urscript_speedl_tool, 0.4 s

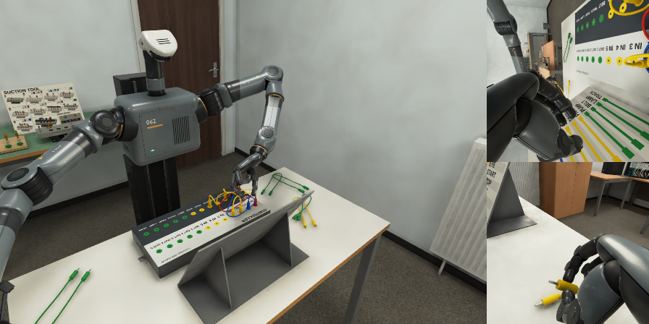R -386 693 402, 23 86 45, 93 -6 -35, 1, tips 17 33 107, 25 56 109, 6 45 65, -13 42 57. L 25 562 841, 18 68 -72, 97 0 24, 24, tips 17 -27 124, 25 -67 124, 6 -67 125, -13 -40 67. Base. Camera 763, 1 46 89, 100 -2 0

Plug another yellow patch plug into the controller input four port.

speedl(in_tool([0.017, -0.002, -0.009, -0.19, 0.37, 0.28]), a=5) # right
rq_move(255) # right
set_thumb([0.000, 0.000, 0.000]) # right
set_index([0.000, 0.000, 0.000]) # right
set_middle([0.000, 0.000, 0.000]) # right
set_ring([0.000, 0.000, 0.000]) # right
speedl(in_tool([0.000, 0.000, 0.000, 0.00, 0.00, 0.00]), a=5) # left
rq_move(191) # left
set_thumb([0.000, 0.000, 0.000]) # left
set_index([0.000, 0.000, 0.000]) # left
set_middle([0.000, 0.000, 0.000]) # left
set_ring([0.000, 0.000, 0.000]) # left
set_base([0.000, 0.000, 0.000])
